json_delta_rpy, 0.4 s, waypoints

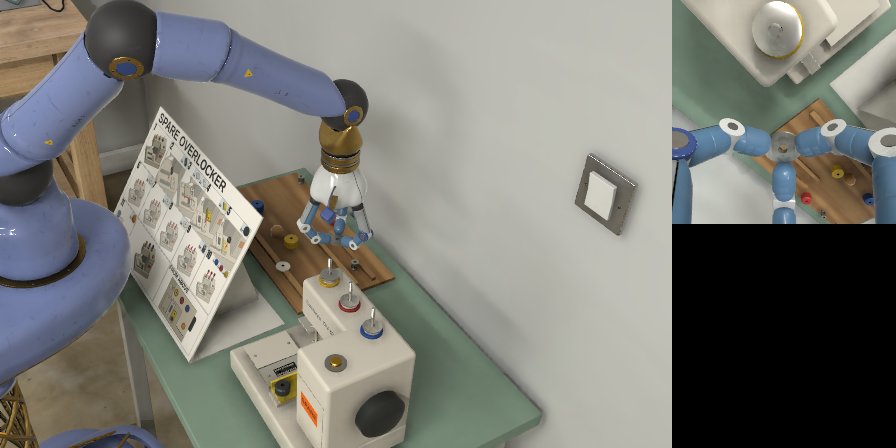R 435 -316 231, 0 0 -100, -10 100 0, 21, tips 0 -19 133, 16 9 133, -16 9 133. Base. Camera -288 -1024 1037, 57 56 -61, 72 -69 4

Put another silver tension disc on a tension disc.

{"arm": {"position": {"x": -56.3, "y": -84.1, "z": 51.6}, "rotation": {"roll": 0.3, "pitch": 0.0, "yaw": -0.1}, "grip": 0.04, "thumb": {"thumb_x": 0.0, "thumb_y": 5.6, "thumb_z": -3.7}, "index": {"index_x": -8.0, "index_y": -4.7, "index_z": -5.6}, "middle": {"middle_x": 7.1, "middle_y": -4.1, "middle_z": -4.3}}}
